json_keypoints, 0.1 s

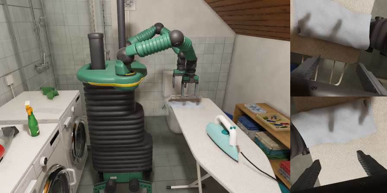R 523 -53 1010, 2 0 -100, 100 2 2, 88. L 492 123 1010, 0 1 -100, -100 0 0, 88. Base. Camera 117 -1337 1524, 5 92 -38, 100 -6 0
{"right": {"points": [520.9, -52.5, 1129.5, 469.6, -53.8, 1008.4, 577.3, -51.8, 1010.6]}, "left": {"points": [491.7, 122.8, 1130.0, 437.4, 123.3, 1010.0, 545.9, 123.6, 1010.0]}, "base": [0.0, 0.0, 0.000]}

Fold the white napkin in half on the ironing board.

{"right": {"points": [511.0, -55.6, 1137.6, 458.1, -56.9, 1017.2, 565.8, -54.9, 1018.1]}, "left": {"points": [498.8, 126.4, 1139.0, 444.1, 126.4, 1019.2, 552.6, 128.0, 1018.9]}, "base": [0.0, 0.1, 0.000]}
